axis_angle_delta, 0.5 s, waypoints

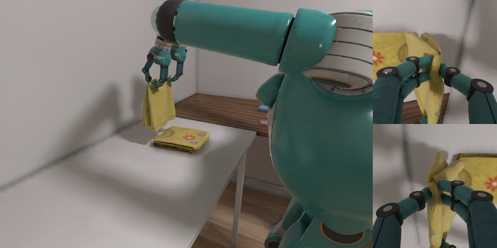R 613 -148 1053, 36 3 -93, -93 -7 -36, 4, tips 0 -10 144, 12 11 145, -12 12 145. L 602 -12 1052, 36 3 -93, 93 7 36, 2, tips 0 10 143, 12 -10 145, -12 -9 145. Base. Camera 67 694 1229, 44 -82 -37, -88 -48 -1

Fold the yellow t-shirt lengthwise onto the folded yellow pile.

right position: 3.5 0.3 -1.0; rotation: 0.16 -0.99 0.02 3.2; gripper: 0.0; thumb: 0.0 1.8 -1.0; index: 0.0 -1.4 -0.6; middle: 0.0 -1.6 -0.7
left position: 3.5 0.2 -0.7; rotation: -0.01 -1.00 0.02 3.3; gripper: 0.0; thumb: 0.0 -1.8 -0.9; index: 0.0 1.3 -0.6; middle: 0.0 1.4 -0.6
base: 0.0 0.0 0.0
